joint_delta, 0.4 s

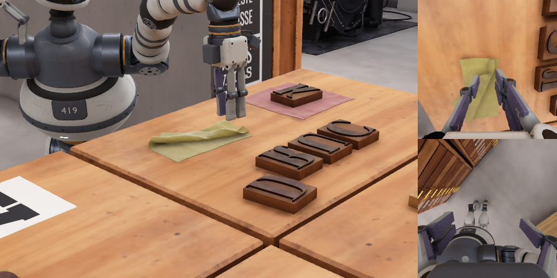R joints 162 31 95 95 -41 -112 77, 280 -115 150, 0 0 -100, 0 -100 0, 120. L joints 150 4 -58 39 42 -96 -89, 517 415 61, 9 4 -100, 79 61 9, 32. Torso joints 384. Camera 1857 372 529, -93 0 -37, 1 100 -2

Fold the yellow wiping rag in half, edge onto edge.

R501500500499500500500501 L549398560621475513303493
